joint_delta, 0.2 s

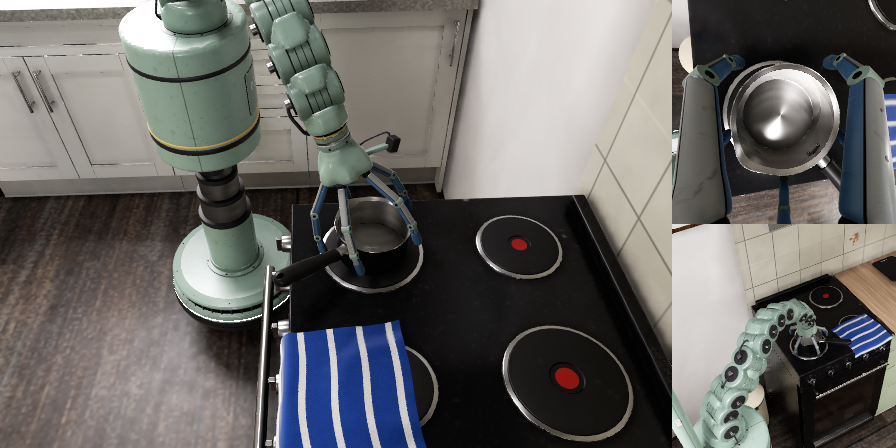R joints 78 20 -14 16 35 13 66, 397 -551 959, 33 -22 -92, -77 -63 -12, 175, tips 0 -93 191, 89 -29 191, 55 76 191, -55 76 191, -89 -29 191. Torso joints 224. Camera 312 -1219 1698, 2 69 -73, 100 -4 -1

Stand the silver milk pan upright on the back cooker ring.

R500500501500501500498499t500500500i500500500m500500500r501500500l500500500
